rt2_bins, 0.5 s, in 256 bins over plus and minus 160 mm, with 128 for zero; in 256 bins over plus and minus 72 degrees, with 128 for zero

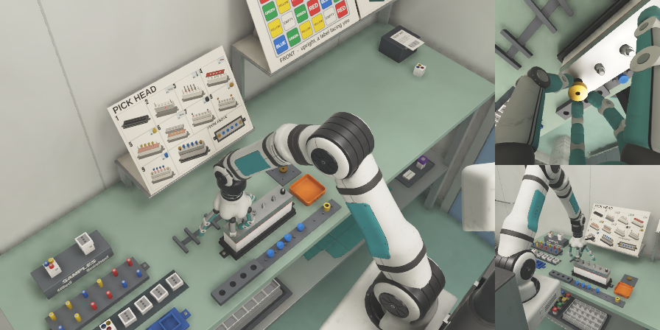R 559 1 132, 0 0 -100, -98 21 0, 29, tips 0 -23 146, 100 -32 140, 12 18 146, -13 18 146, -90 -29 144. Camera -5 597 1409, 41 -48 -78, -76 -65 0

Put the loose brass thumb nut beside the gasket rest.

0 128 128 128 128 128 64 199 128 128 128 137 125 121 128 128 128 128 128 128 114 123 119
